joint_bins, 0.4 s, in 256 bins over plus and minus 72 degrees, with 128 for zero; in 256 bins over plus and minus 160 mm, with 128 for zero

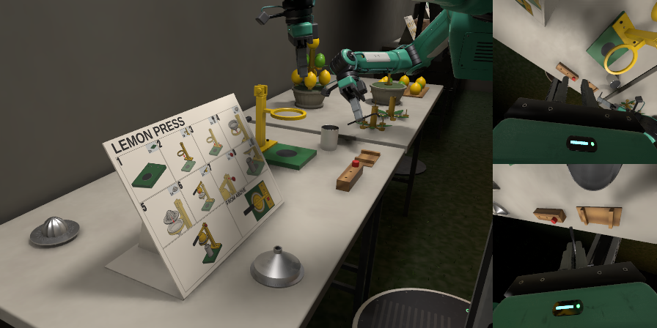R joints 33 43 -59 116 -87 77 62, 360 -79 132, -43 58 -69, -24 -81 -53, 5. L joints 100 47 -101 118 -78 81 -85, 477 173 308, -11 -8 -99, 44 -90 2, 26. Torso joints 798. Base. Camera 158 1221 500, 38 -84 -39, -91 -41 0

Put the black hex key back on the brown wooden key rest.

133 122 113 137 98 135 96 0 129 151 128 124 128 136 103 59 128 128 128 128
